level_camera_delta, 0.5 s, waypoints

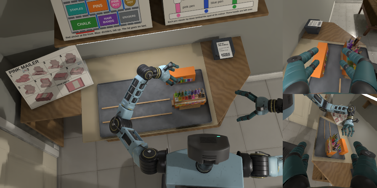R 327 1411 506, -87 45 20, -5 -49 87, 112, tips 19 -66 131, 19 66 131, -19 66 131, -19 -66 131. L 38 1514 739, 73 64 23, 26 4 -96, 57, tips 19 37 131, 19 -36 131, -19 -36 131, -19 34 131. Base. Camera 1729, -10 92 38, 99 10 0

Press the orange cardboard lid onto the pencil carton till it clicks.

R501500500500500500500i500500500m500500500r500500499 L519567565486516547513t500506500i500493500m500493500r500508500 B500500500
